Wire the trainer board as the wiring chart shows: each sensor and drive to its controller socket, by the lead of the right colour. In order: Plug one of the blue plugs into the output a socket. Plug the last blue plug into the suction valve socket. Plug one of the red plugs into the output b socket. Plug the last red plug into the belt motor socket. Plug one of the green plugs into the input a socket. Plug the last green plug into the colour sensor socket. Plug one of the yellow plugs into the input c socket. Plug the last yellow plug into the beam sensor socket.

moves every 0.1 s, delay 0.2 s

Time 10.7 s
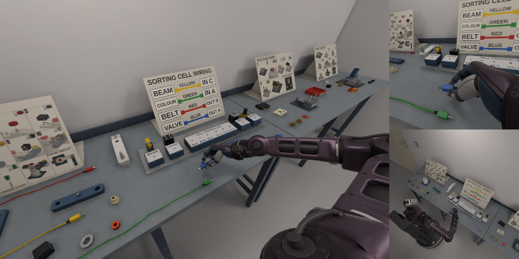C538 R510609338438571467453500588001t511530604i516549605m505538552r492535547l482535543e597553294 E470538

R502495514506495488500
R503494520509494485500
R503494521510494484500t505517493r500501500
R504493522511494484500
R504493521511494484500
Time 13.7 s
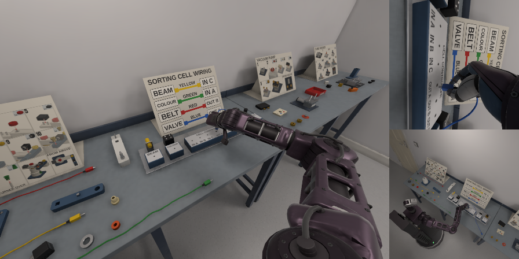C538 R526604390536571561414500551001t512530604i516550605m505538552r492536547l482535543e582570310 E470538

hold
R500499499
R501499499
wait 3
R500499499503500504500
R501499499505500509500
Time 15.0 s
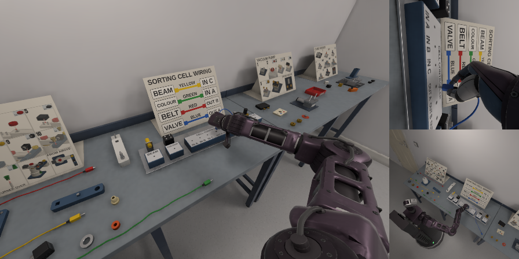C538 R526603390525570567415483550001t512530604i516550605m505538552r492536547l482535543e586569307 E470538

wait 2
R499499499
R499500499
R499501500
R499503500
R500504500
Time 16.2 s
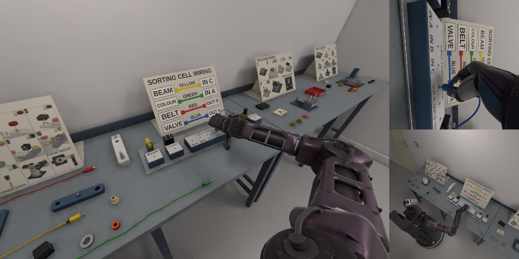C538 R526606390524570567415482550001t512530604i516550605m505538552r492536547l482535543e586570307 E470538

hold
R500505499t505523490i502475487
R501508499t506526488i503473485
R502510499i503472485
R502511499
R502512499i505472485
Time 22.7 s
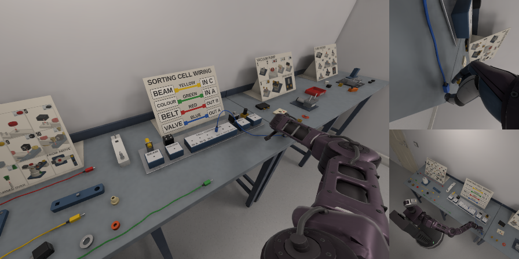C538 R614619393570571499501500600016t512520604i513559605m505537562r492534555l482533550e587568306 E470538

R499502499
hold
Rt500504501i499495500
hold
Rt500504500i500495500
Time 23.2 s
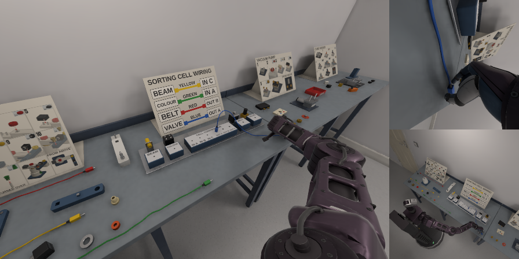C538 R614622394570571497504500600015t512520604i513559605m505537562r492534555l482533550e585571308 E470538

Rt500505500i501494500
Rt500505500i501494500
Ri500494500
Rt500505500i500494500
R499499499t500504499i500496499
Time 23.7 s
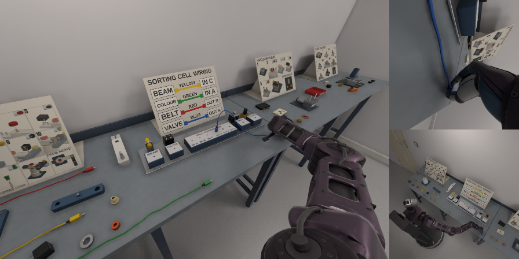C538 R614622394570571497504500600005t512526605i513551606m505537562r492534555l482533550e585571308 E470538

Rt501511497i502490496m500500498r500500499l500500499
Rt502517493i503484492m500500497r500500497l500500498
R499497499t502519493i503482492l501500498
R500489498t502519493i503482493m500500497l501500498
R500478497i503482493r500500498l501500498
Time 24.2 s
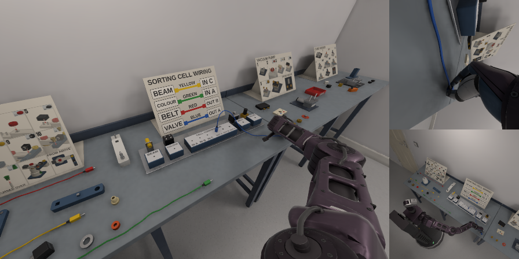C538 R614622394570571497504500600002t513528605i513549605m505537561r492534554l482533549e585571308 E470538

R501470496m500500497r500500498
R501467495r500500498l500500498
R501478497t506517493i496482491m500500497r500500498l500500498
Rt509516494r500500498
Rt512515494m500500498r500500498l500501498
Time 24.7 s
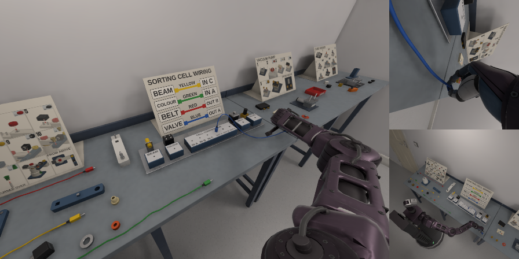C538 R615612393570571497504500600000t508531603i522546606m505537557r492534551l483533546e588566305 E470538

R499500499
Rt511518493i500482492m500501498r500501499
hold
hold
Rt503519493i498481491r499501499l500501499
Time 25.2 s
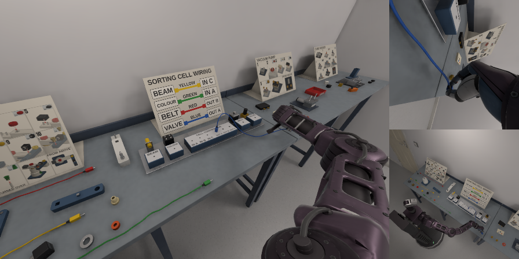C538 R615610393570571497504500600002t515528605i517548606m505537554r492534548l482534543e589565305 E470538

hold
hold
Ri502483493r500501499
hold
hold
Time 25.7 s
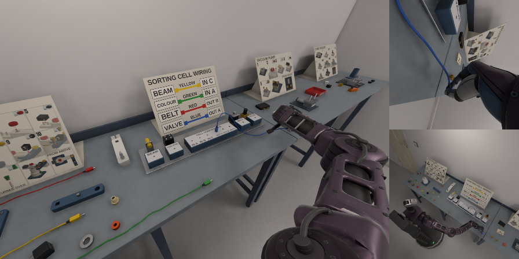C538 R615610393570571497504500600002t517528605i513548605m505538553r491535547l482535543e589565305 E470538

hold
Rt498518493i503482492
B504499499
B517497494
Ri497480490 B531495489
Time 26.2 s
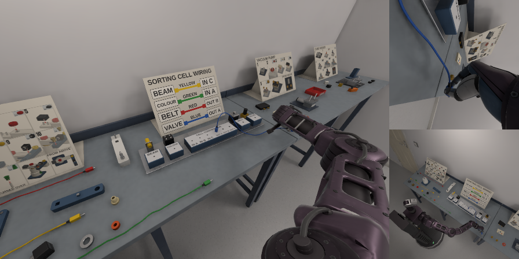C538 R615610393570571497504500600002t517529604i518549606m505538553r492536547l482535542e588565305 E470538

Rt506517494i495480490 B539494487
Rt510517494 B536494488
Ri501482492 B524496492
hold
Rt503520492i502483492
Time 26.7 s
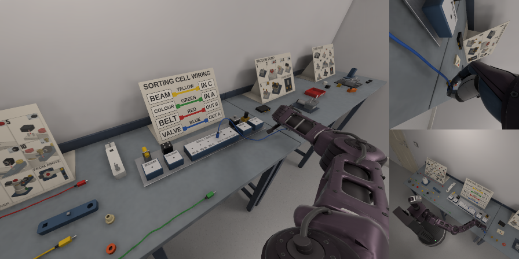C538 R615610393570571497504500600002t513528605i515548605m505538553r492536547l482535542e589565304 E470538

Rt500519492
hold
Rt498518493i503483493
hold
hold
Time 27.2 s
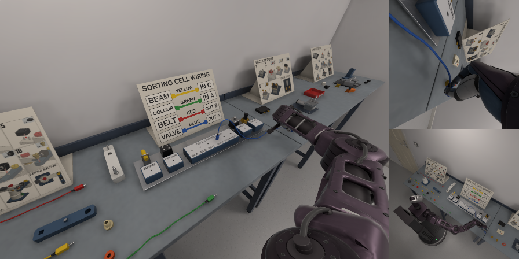C538 R615610393570571497504500600001t519529604i513548605m505538553r492536547l482535542e589565305 E470538

hold
R497492494501504506500t498517493i504481492
R495485489501508512500
R493479486502510516500t497517494
R493479485502510517500
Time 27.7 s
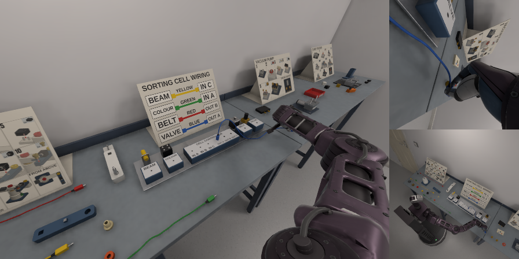C538 R614608392567574495507500600001t517529604i513549605m505538553r492536547l482535542e590563304 E470538

R493480485503510517500
R494480485503511517500
R494479485504511517500
R493479486505511517500
R493480486505511517500
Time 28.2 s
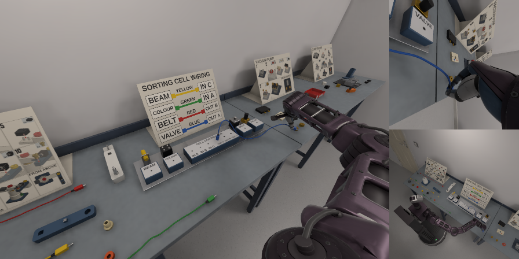C538 R611599385541591490525500597002t514528605i513548605m505538553r492536547l482535542e595556298 E470538

R492480488506511516500
R491479489507511516500
R491479491507510516500
R490479493507510516500
R489479495508510515500
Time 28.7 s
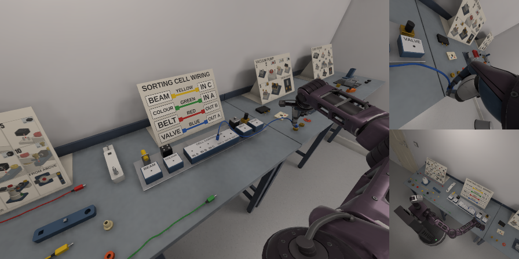C538 R607590379515599494541499591002t513528605i513548605m505538553r492536547l482535542e598550293 E470538

R489479497509511514500
R488479499510511514500
R487479502510511514500
R485479505510510514500
R484483509511510513500
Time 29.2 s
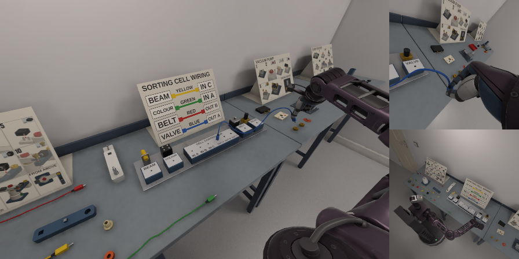C538 R600579378487599511559499581002t513528605i513548605m505538553r492536547l482535542e601545287 E470538

R484489512512510513500
R484497517512511512500
R484506521512510512500
R484520528512510511500
R485531533512510510500
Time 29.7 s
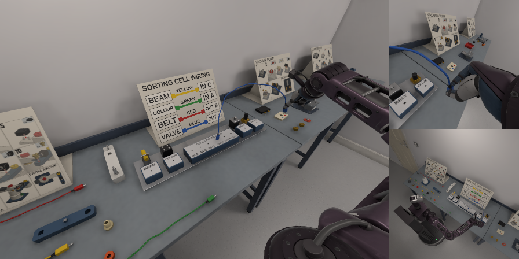C538 R593573383470590531572500570002t513528605i513548605m505538553r492536547l482535542e601546287 E470538

R486539536511509508500
R487542536510507507500
R489543533509506505500t501519493
R491542528508506504500
R494536518505504502500
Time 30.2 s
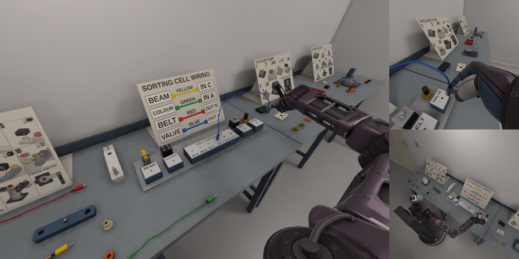C538 R585589402462576553582501557002t513528605i513548605m505538553r492536547l482535542e594557299 E470538

R497528508503502501500
R499516501
hold
hold
hold
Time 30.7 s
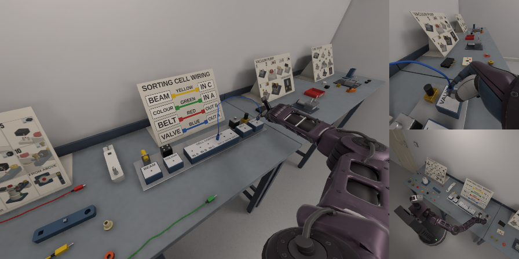C538 R583603409462571560585500553002t512528605i513548605m505538553r492536547l482535542e590563303 E470538

hold
hold
hold
hold
hold
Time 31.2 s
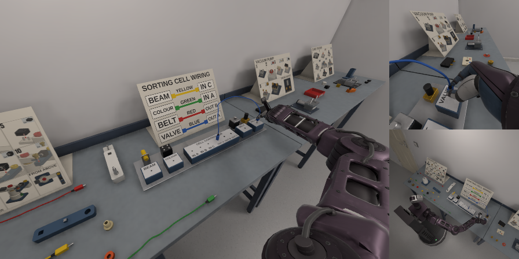C538 R583603409462571560585500553002t511528604i513548605m505538553r492536547l482535542e590563303 E470538

hold
hold
Rt504519493i503482492
hold
R500500499499500500500
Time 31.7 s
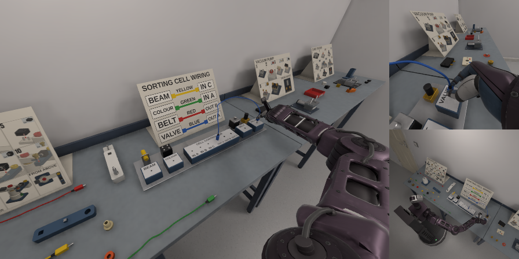C538 R583603409462571560585500553002t511528604i514548605m505538553r492536547l482535542e590563303 E470538

R501501500497500500500
R501502501496500500500
R500504500t507518493i499482491
R499504499
R499505499
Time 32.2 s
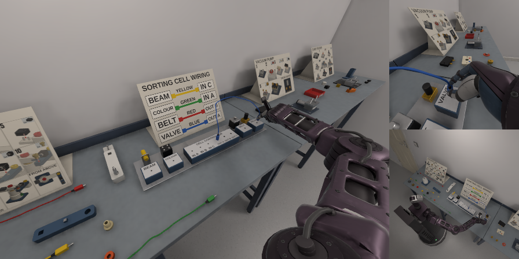C538 R584604409462573557585502553001t510530604i518548606m505538553r492536547l482535542e589564305 E470538

R499505499t507519493i504483493
R499504499
Rt501519493i501482493
Rt500519493i494481491
hold
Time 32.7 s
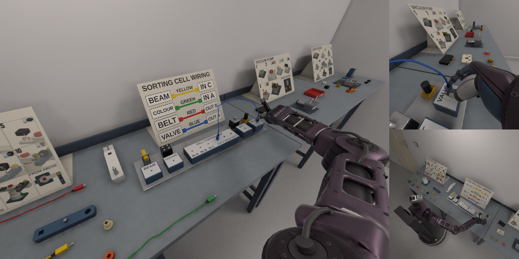C538 R584606409462573557585502553001t517528605i524547605m505538553r492536547l482535542e589564305 E470538

Rt505517493
Ri499484492
hold
hold
Rt505518493i498483492
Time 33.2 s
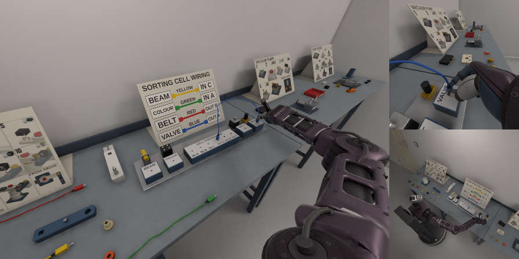C538 R584606409462573557585502553000t514529604i518546605m505538553r492536547l482535542e589564305 E470538

hold
hold
Ri503485494
hold
hold
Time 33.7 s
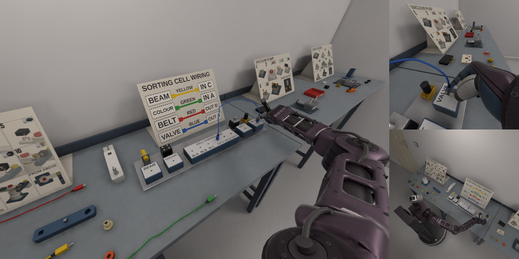C538 R584606409462573557585502553001t516529605i513547605m505538553r492536547l482535542e589564305 E470538

hold
hold
Rt502518493i503483493
hold
Rt501518493i500481492
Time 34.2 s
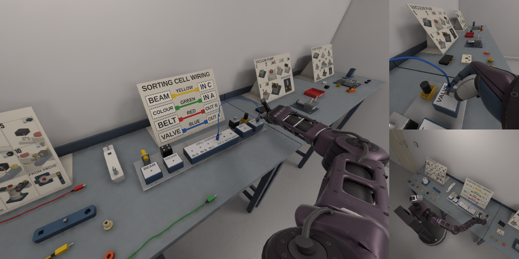C538 R584606409463573557585502553002t517529605i514548606m505538553r492536547l482535542e589564305 E470538

Ri494480490
hold
Rt503519493i500481491
Ri502483493
hold
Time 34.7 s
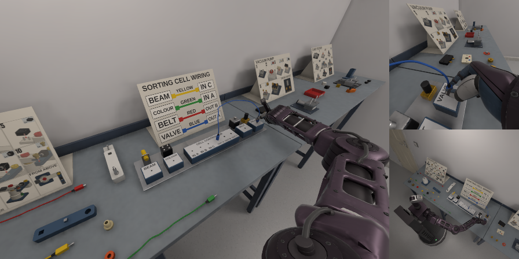C538 R584606409462573557585502553002t515528605i514548606m505538553r492536547l482535542e589564305 E470538

hold
Rt502519493i501482492
hold
hold
hold
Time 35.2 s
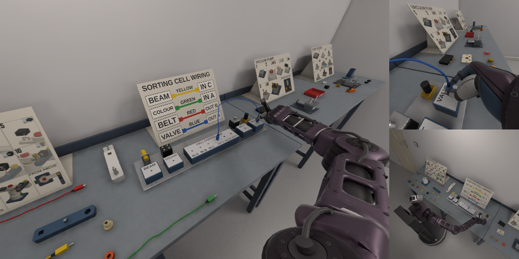C538 R584606409462573557585502553002t516529605i516549606m505538553r492536547l482535542e589564305 E470538

R498500499
R498499499t501514495i500485494
Rt501505499i500495499
Rt501499500i501501500
Rt501497500i502503500
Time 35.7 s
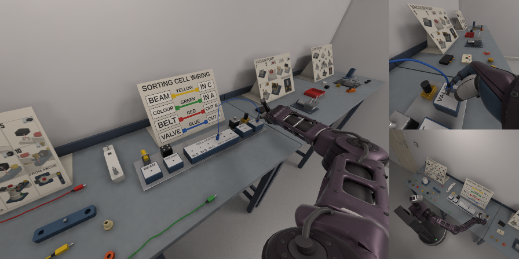C538 R584606409462573557585502553002t516529605i515548606m505538553r492536547l482535542e589564305 E470538

Rt501495500i501505500
Rt498493499i499508499m500499504r500499503l500499503
Rt497495499i497506499m500500505
Rt497498500m500500505r500498506l501498505
Ri498501500m500500505r500499503l500499502
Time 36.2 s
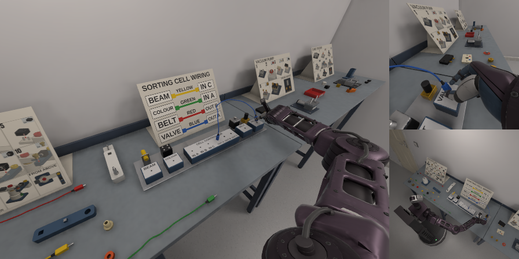C538 R584606409462573557585502553010t516523605i516554606m505538553r492536547l482535543e589564305 E470538

R499500499501496500500i499500500m500499504l501498503
R500500500502493500500m500499503r500500502
R500501500503491500500m500500502l501499502
R500500500503491500500
Rr500500502
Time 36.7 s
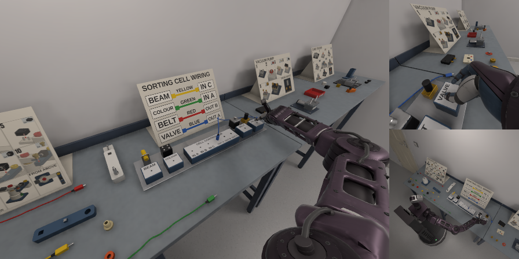C538 R584606409460572556582502557013t513521605i513558605m505536561r492534552l482532548e589564304 E470538

Rl500501501
hold
Rt500506500i500496500
hold
Ri500496500
